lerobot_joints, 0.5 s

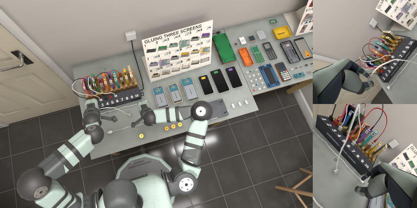R joints 113 35 64 126 64 29 -2, 469 -126 93, 0 7 -100, 100 0 0, 11, tips 13 23 105, 13 56 105, 6 36 63, -8 34 55. L joints 154 12 55 110 61 -16 -2, 480 82 300, 0 14 -99, -100 1 0, 5, tips 13 -27 104, 14 -50 105, 6 -38 53, -8 -36 47. Torso joints 695. Base. Camera 184 -106 1253, 25 -10 -96, -28 -96 2
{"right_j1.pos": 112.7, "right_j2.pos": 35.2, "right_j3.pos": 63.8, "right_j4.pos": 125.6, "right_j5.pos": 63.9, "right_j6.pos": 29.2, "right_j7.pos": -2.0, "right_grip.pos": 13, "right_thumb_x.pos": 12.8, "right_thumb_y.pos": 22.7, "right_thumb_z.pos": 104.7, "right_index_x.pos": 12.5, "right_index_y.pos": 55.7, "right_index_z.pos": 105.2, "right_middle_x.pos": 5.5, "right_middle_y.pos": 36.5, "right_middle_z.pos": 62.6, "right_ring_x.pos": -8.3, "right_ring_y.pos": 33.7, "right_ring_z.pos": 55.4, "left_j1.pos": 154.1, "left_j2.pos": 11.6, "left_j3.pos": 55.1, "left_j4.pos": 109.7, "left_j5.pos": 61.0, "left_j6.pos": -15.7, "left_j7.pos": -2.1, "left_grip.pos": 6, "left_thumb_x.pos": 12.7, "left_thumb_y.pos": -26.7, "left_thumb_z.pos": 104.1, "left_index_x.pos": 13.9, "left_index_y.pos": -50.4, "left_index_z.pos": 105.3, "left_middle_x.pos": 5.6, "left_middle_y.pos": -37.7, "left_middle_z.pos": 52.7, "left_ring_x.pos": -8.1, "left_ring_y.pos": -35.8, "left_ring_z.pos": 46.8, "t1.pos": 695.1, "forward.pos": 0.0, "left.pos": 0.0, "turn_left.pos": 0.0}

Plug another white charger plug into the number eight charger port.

{"right_j1.pos": 110.4, "right_j2.pos": 33.7, "right_j3.pos": 62.8, "right_j4.pos": 124.3, "right_j5.pos": 62.1, "right_j6.pos": 32.1, "right_j7.pos": -2.6, "right_grip.pos": 14, "right_thumb_x.pos": 12.7, "right_thumb_y.pos": 22.5, "right_thumb_z.pos": 104.7, "right_index_x.pos": 12.4, "right_index_y.pos": 55.4, "right_index_z.pos": 105.2, "right_middle_x.pos": 5.5, "right_middle_y.pos": 36.6, "right_middle_z.pos": 62.8, "right_ring_x.pos": -8.3, "right_ring_y.pos": 33.7, "right_ring_z.pos": 55.5, "left_j1.pos": 154.1, "left_j2.pos": 11.6, "left_j3.pos": 55.0, "left_j4.pos": 109.7, "left_j5.pos": 60.9, "left_j6.pos": -15.7, "left_j7.pos": -2.1, "left_grip.pos": 0, "left_thumb_x.pos": 14.1, "left_thumb_y.pos": -36.2, "left_thumb_z.pos": 101.2, "left_index_x.pos": 15.0, "left_index_y.pos": -41.0, "left_index_z.pos": 102.2, "left_middle_x.pos": 5.6, "left_middle_y.pos": -37.2, "left_middle_z.pos": 53.0, "left_ring_x.pos": -8.1, "left_ring_y.pos": -35.0, "left_ring_z.pos": 47.5, "t1.pos": 695.0, "forward.pos": 0.0, "left.pos": 0.0, "turn_left.pos": 0.0}
